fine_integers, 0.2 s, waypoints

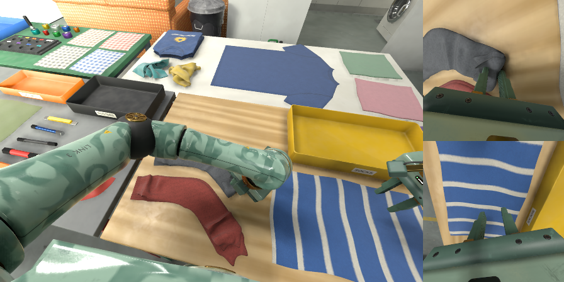R 354 -375 981, 0 0 -100, 95 31 0, 33. L 378 -26 868, 19 25 -95, -57 -76 -31, 22. Base. Head 10 52. Camera 127 13 1406, 61 11 -79, 17 -99 0
35373,-37496,98136,18448,25410,3,3299,37751,-2621,86815,-26909,9030,-1487,2213,0,0,0,1734,9071

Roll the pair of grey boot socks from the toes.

35385,-37479,98113,18448,25396,-19,3299,37964,-2509,86774,-26904,9029,-1489,1213,17,1,0,1730,9072
